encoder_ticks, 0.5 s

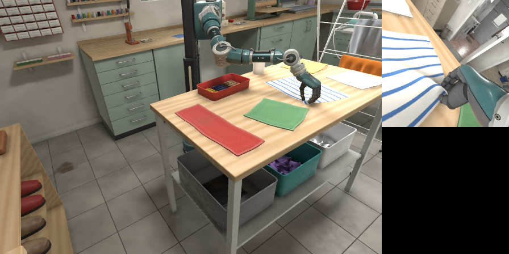R joints 34 61 -24 68 54 -55 15, 593 -549 866, 2 0 -100, 93 -36 2, 17, tips 13 27 124, 21 59 125, 4 58 125, -12 57 122, -28 60 109. Torso joints 691. Camera 283 -1646 1379, -21 82 -54, 98 21 -6
2429,2738,1778,2818,2659,1419,2222,17,13,27,124,21,59,125,4,58,125,-12,57,122,-28,60,109,691

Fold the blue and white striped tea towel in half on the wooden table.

2415,2743,1777,2837,2650,1419,2242,0,15,35,124,21,49,125,4,48,125,-12,47,121,-27,50,109,691
